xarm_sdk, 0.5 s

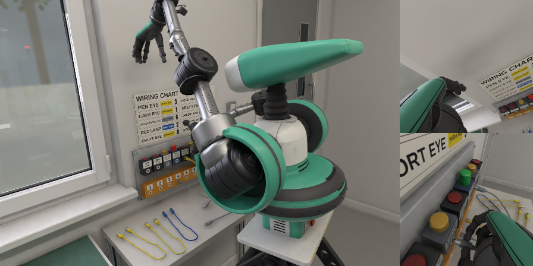R 548 -292 196, 47 4 -88, -18 -97 -15, 2, tips 17 34 107, 20 57 109, 7 45 63, -10 43 56, -22 41 51. L 513 -20 691, 3 0 -100, -100 0 -3, 96, tips 15 12 123, 21 -106 124, 4 -106 125, -13 -107 122, -28 -104 102. Base. Camera -227 648 666, 60 -75 -27, -79 -61 -5
right.set_servo_cartesian([548.5, -292.4, 195.6, -170.7, -26.5, -14.7])
right.set_gripper_position(17)
right.move_thumb(16.9, 34.1, 106.5)
right.move_index(20.4, 57.1, 109.0)
right.move_middle(6.6, 45.0, 62.7)
right.move_ring(-9.8, 42.8, 56.2)
right.move_little(-22.2, 41.3, 51.3)
left.set_servo_cartesian([513.5, -19.9, 690.6, -178.1, -0.1, -90.2])
left.set_gripper_position(850)
left.move_thumb(15.0, 12.0, 123.1)
left.move_index(21.1, -105.6, 124.2)
left.move_middle(3.9, -106.2, 125.3)
left.move_ring(-12.6, -106.9, 121.5)
left.move_little(-28.2, -104.4, 102.2)
base.move(0.0, 0.0, 0.0)

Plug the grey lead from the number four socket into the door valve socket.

right.set_servo_cartesian([549.3, -292.3, 195.9, -170.7, -26.6, -14.7])
right.set_gripper_position(0)
right.move_thumb(19.0, 44.3, 101.4)
right.move_index(21.1, 45.0, 102.0)
right.move_ring(-9.9, 43.0, 56.3)
right.move_little(-22.0, 41.3, 51.3)
left.set_servo_cartesian([514.6, -19.7, 690.2, -178.1, -0.1, -90.2])
